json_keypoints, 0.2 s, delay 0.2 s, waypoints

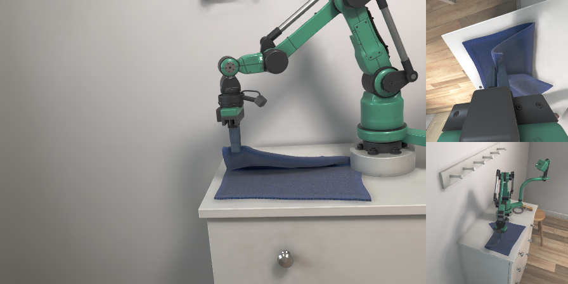R 301 -160 97, 0 0 -100, -76 -65 0, 4. Camera 892 661 402, -52 -81 -28, -82 56 -10
{"arm": {"points": [301.4, -160.2, 217.4, 310.1, -152.5, 97.4, 292.1, -168.0, 97.4]}}

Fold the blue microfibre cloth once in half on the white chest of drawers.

{"arm": {"points": [350.4, -138.6, 160.8, 357.7, -131.8, 40.8, 342.8, -145.0, 40.8]}}
